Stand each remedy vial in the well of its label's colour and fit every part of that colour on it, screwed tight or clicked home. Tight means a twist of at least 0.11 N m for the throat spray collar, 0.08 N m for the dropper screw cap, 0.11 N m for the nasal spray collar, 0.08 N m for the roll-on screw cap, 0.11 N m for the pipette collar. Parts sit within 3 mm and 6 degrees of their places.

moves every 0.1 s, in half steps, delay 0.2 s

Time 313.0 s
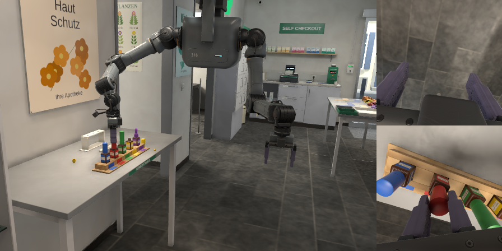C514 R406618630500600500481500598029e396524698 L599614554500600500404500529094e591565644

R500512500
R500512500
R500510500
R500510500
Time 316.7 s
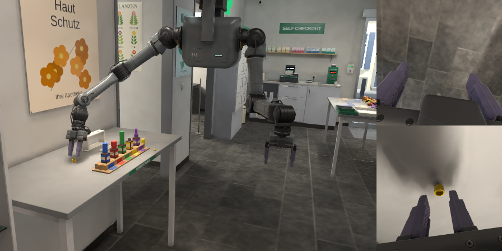C514 R354639627493591460599500484032e403534700 L599614554500600500404500529094e591565644

R501506498
R500512494
R500518492
R499520489
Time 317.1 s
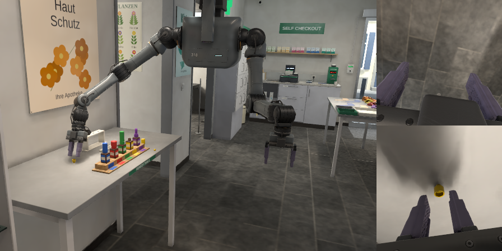C514 R355640627493591460599500484032e403534700 L599615554500600500404500529094e591565644

R500518494
R500512494
hold
hold
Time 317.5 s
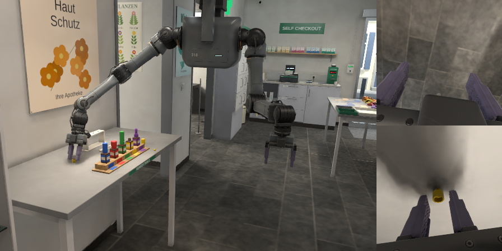C514 R354644625493591460599500484032e405536692 L599614554500600500404500529094e591565644

hold
R502500501500500500468
hold
hold
hold
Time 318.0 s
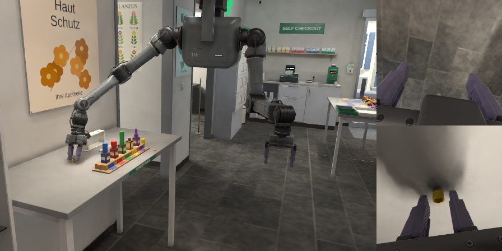C514 R354644625493591460599500484032e405536692 L599614554500600500404500529094e591565644

hold
hold
hold
hold
